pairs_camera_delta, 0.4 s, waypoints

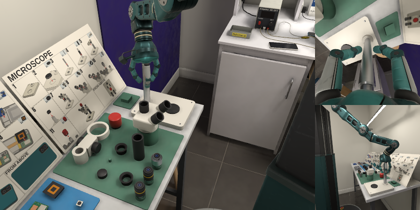R -42 -91 999, 2 78 62, -18 -61 77, 33, tips 0 -25 152, 22 13 152, -21 12 152. Base. Camera 677, -1 -78 -63

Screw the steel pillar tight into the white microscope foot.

position x=+0 y=+0 z=+0 rotation rx=+0.0 ry=+0.2 rz=+0.2 grip=-8 thumb thumb_x=+0 thumb_y=+4 thumb_z=+0 index index_x=-4 index_y=-2 index_z=+0 middle middle_x=+4 middle_y=-2 middle_z=+0 | base forward=+0 left=+0 turn_left=+0.0
